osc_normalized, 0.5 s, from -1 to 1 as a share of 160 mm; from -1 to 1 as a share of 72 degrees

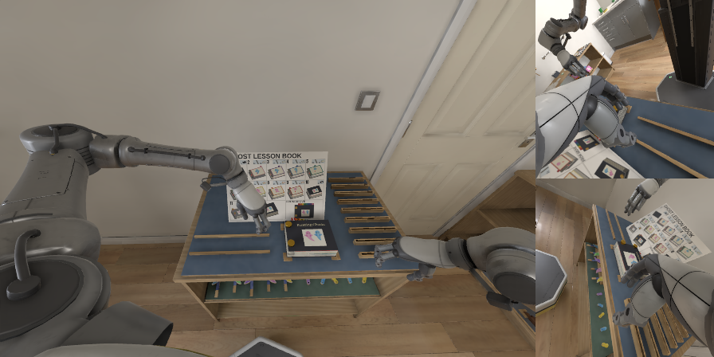R 443 -255 938, 0 0 -100, 29 96 0, 62, tips 12 12 134, 26 90 136, 7 90 136, -11 44 71. L 451 183 957, 1 -1 -100, 38 92 0, 57, tips 13 -14 134, 25 -87 136, 7 -87 135, -11 -43 71. Base. Head 18 42. Camera 135 25 1469, 71 23 -66, 31 -95 0

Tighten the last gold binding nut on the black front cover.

[0.001, 0.002, 0.000, 0.000, 0.000, 0.000, -0.92, -0.017, -0.108, 0.001, 0.001, 0.110, 0.001, 0.000, 0.110, 0.001, 0.000, 0.000, 0.000, -0.042, 0.274, 0.116, 0.001, -0.002, -0.059, -0.63, -0.012, 0.083, 0.001, 0.000, -0.081, 0.000, 0.000, -0.081, 0.000, 0.000, 0.000, 0.000, 0.000, 0.000, 0.000, 0.000, 0.000]
